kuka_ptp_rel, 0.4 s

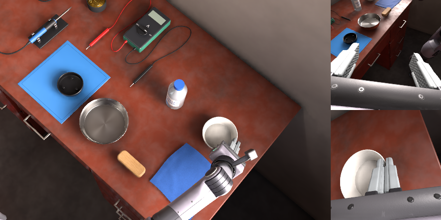R joints 2 28 57 81 -146 59 -8, 351 -737 50, 64 -43 -64, -70 -67 -24, 4. L joints 44 29 -26 98 -76 90 -66, 426 88 255, -18 -87 -46, -92 31 -22, 94. Torso joints 380. Camera 40 -419 1238, 34 -9 -94, -6 -100 7

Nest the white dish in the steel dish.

R: PTP_REL {A1 -0.21, A2 0.11, A3 -0.96, A4 8.94, A5 -2.62, A6 6.97, A7 6.43}
R: GRIP(0.5)
L: PTP_REL {A1 0.05, A2 -0.05, A3 -0.05, A4 -0.05, A5 -0.04, A6 -0.01, A7 0.02}
